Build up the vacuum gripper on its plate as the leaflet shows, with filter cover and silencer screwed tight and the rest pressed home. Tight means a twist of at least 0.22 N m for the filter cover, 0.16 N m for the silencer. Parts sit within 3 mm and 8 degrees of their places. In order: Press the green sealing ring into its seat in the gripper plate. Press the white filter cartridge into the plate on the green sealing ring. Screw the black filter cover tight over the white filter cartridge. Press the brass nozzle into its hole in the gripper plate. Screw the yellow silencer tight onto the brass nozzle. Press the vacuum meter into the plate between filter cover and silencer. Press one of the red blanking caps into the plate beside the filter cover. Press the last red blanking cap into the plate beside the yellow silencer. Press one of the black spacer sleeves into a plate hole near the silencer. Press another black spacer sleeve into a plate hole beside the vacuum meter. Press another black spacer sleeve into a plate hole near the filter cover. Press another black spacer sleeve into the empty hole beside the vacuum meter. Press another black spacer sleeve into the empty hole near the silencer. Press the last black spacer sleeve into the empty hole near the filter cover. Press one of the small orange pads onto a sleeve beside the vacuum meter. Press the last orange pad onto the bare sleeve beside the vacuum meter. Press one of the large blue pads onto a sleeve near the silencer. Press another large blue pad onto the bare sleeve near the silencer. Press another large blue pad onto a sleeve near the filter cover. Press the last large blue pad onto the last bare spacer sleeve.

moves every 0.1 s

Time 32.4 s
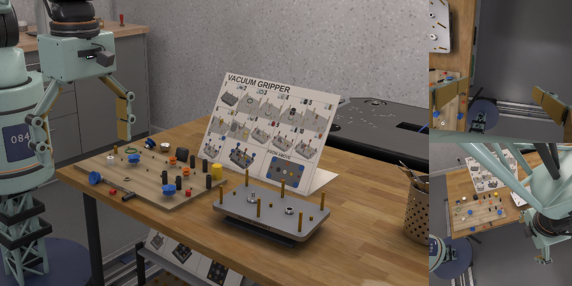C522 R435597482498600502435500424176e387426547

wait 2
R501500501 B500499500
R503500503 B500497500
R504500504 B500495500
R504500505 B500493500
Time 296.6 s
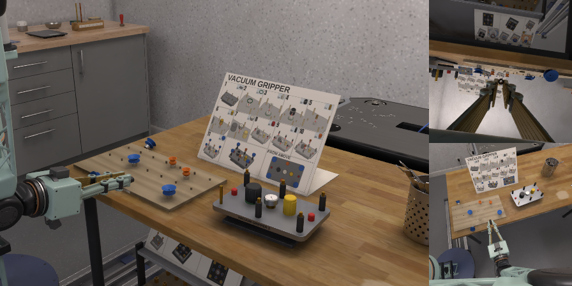C522 R435643548563516576423499564015e395511466

R495479513500489504500
R492483519500485506500
R490485521499483508500
R488487520497482509500
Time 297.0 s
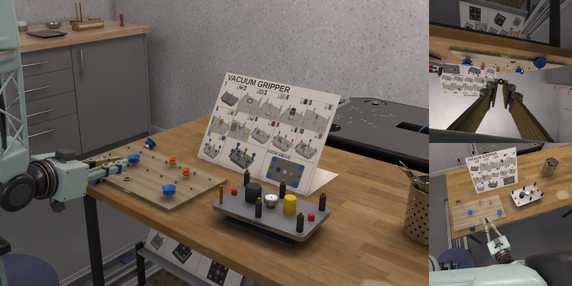C522 R432635554548522585414493550015e400497472

R487488517496482509500
R488488513495482509500
R488488510494482510500
R489488507493483510500
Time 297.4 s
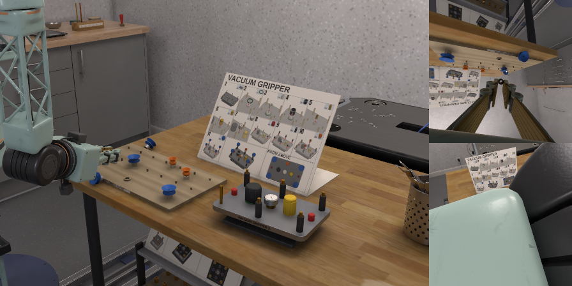C522 R427631560527531591407485532015e407483483

R490489503491484509500
R492489499490484508500
R493489496489485508500
R496490493488485508500
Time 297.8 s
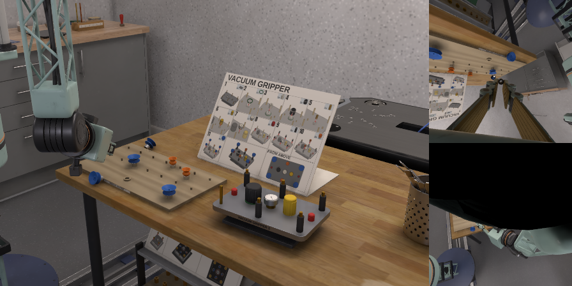C522 R423626560503544590404477515015e412467496

R498491490487486508500
R501492486486486507500
R504492484485487506500
R508493481484488504500
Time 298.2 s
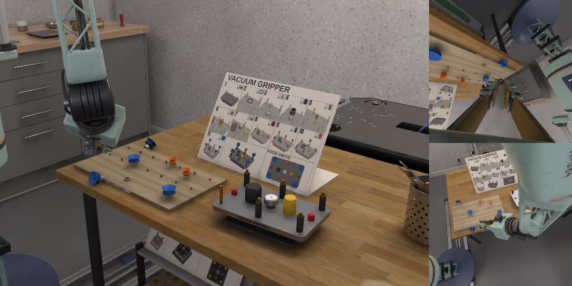C522 R422622555483559579405470503015e415455509

R512494480483489503500
R518494478482489502500
R523495477482490501500
R527496476481490500500
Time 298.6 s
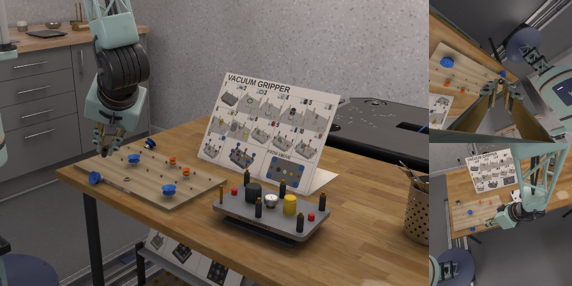C522 R429619546470576558406466496015e417444522

R530497476481491498500
R536497477481492497500
R540499477481492495500
R545500478481493494500
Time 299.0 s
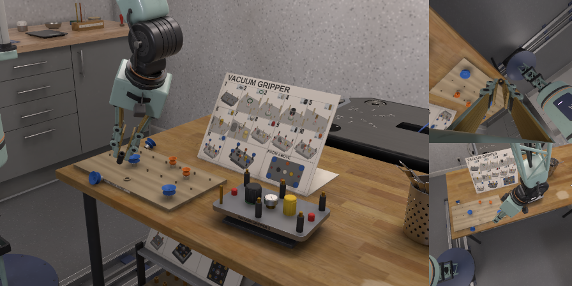C522 R443618536468588535405468493015e421439535

R547500480482493492500
R550500483483494491500
R552500487484494490500
R555500490485494489500
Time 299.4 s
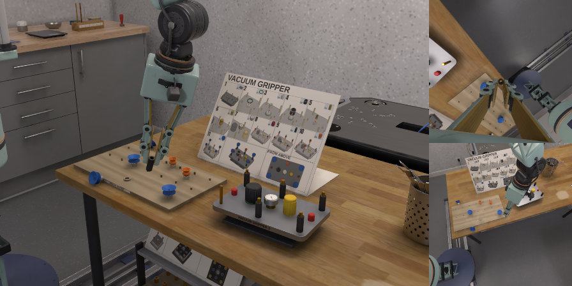C522 R461618529474595515403475492015e424437546

R555501493486495488500
R555502496487495488500
R554502500488495487500
R552503502490496487500
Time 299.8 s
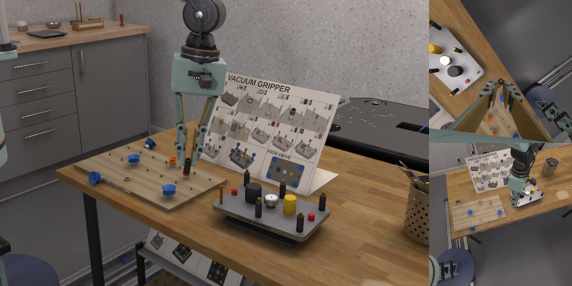C522 R483618527487599497402487488015e429438555

R547505504491496488500
R536510503494497491500
R526513502496498494500
R514514500498499496500
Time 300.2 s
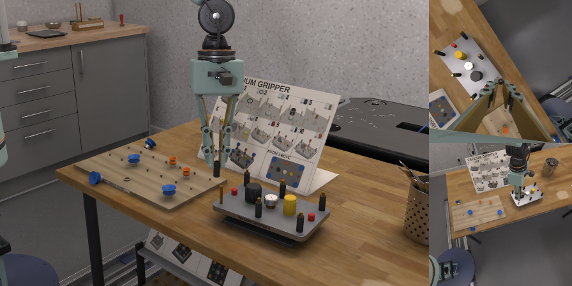C522 R501621529500599487401498484015e433442561

R506515501
R501511501
R501507500
R500503500
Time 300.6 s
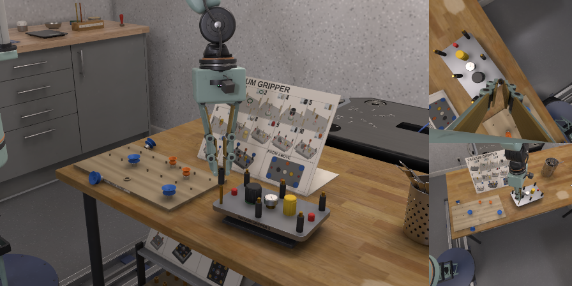C522 R503626529503599486401500484015e435445561

hold
hold
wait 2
R500501500
R500502500
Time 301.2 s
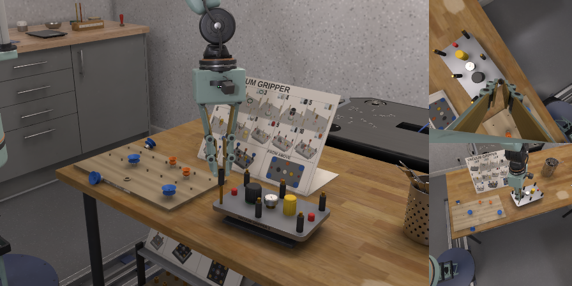C522 R503626529503599486401500484015e435445561

R500503500
R500504500
R500504500
R500505500
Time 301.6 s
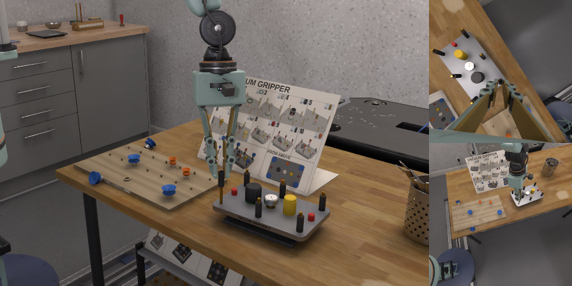C522 R503628529502599486401500484015e436446560

R500505500
R500507500
R500509500
R500510500
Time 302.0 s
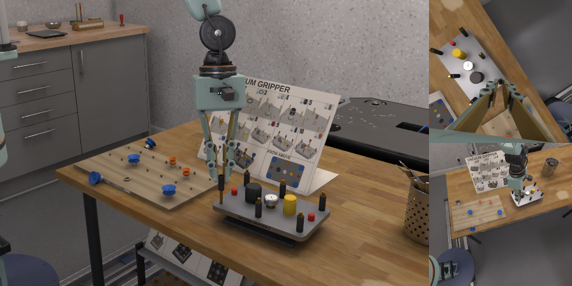C522 R503630529503599486401500484015e437448560

R500510500
R500510500
R500510500
R500510500
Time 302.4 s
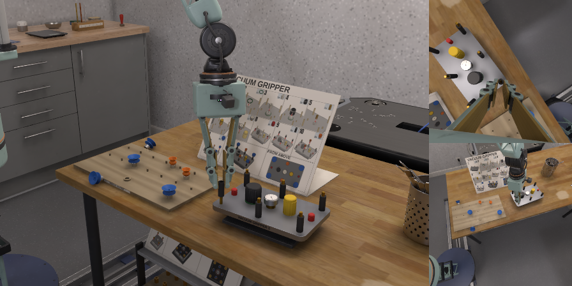C522 R503635529502599486401500484015e439452560

R500510500
R500509500
R500508500
R500506500
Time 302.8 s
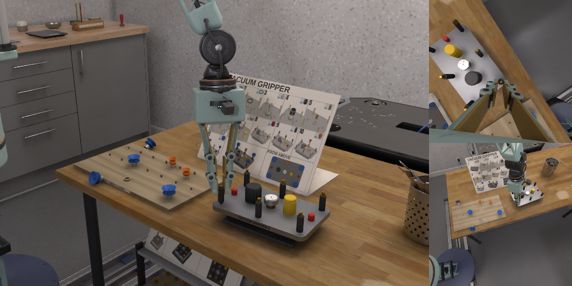C522 R503638529502599486401500484015e440454559

R500505500
R500504500
R500503501
R500504500
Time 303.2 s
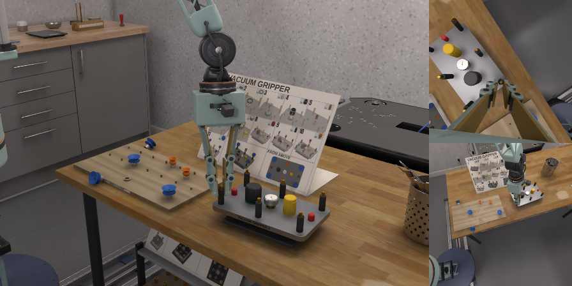C522 R503640529503599485401500484015e441455559

R500505500
hold
hold
R500503500
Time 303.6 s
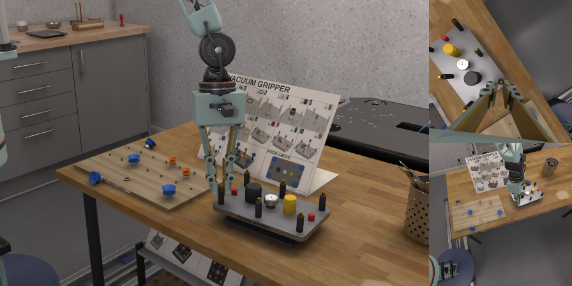C522 R503640529503599486401501484015e441455559

R500501500500500501515
R500500500501500500511
hold
hold
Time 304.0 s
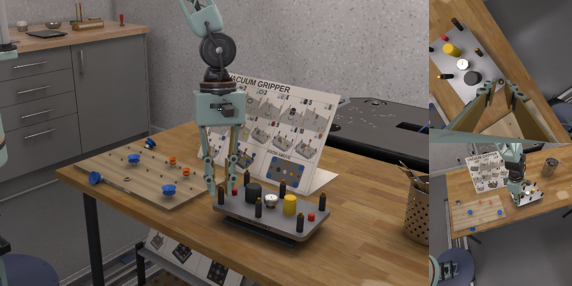C522 R503640529503599486401500484026e441455559

hold
R499499500
R499496500
R500493500
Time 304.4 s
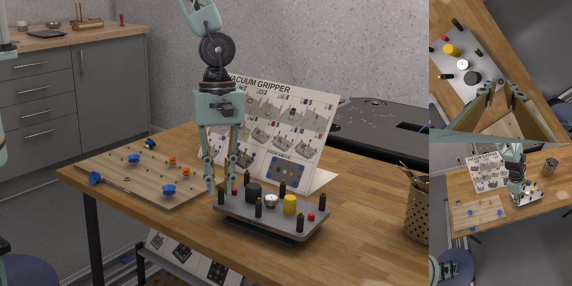C522 R503639529503599486401500484026e440455559

R500490500
R500486500
R500482500
R501483500
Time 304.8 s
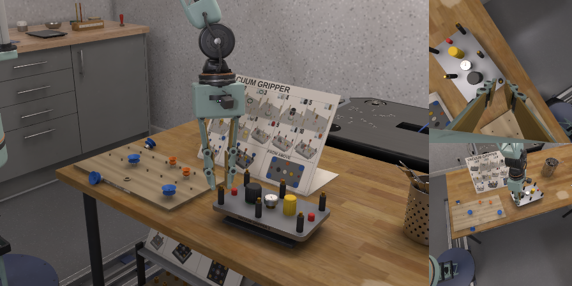C522 R503633529503599486401501484026e438450560

R500488500
R500494500
hold
hold
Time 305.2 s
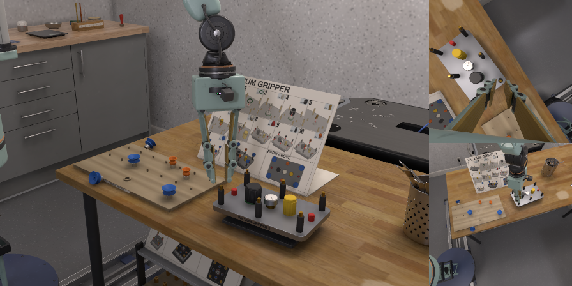C522 R503630529503599486401501484026e437448560

hold
R499497502500499500500
R498493506
R493488516501497501500
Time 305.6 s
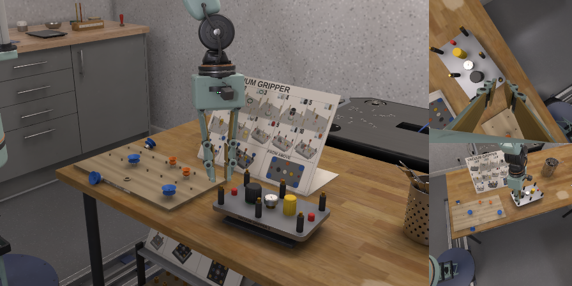C522 R502629530503599486401501483026e436447561

R488486526502495501505
R483489536504492502500
R479493542505490502506
R478499545506489503500
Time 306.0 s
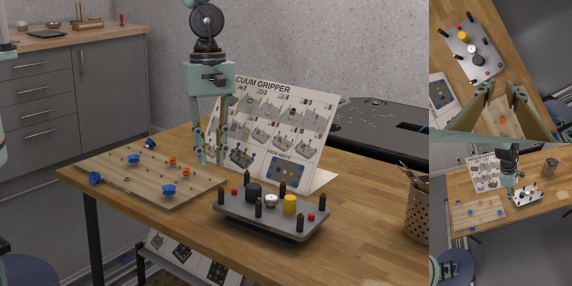C522 R496624543503599490404500473032e433439567

R478503545506489503504
R479505545507489503500
R478507546507489503500
R478508544506490503500
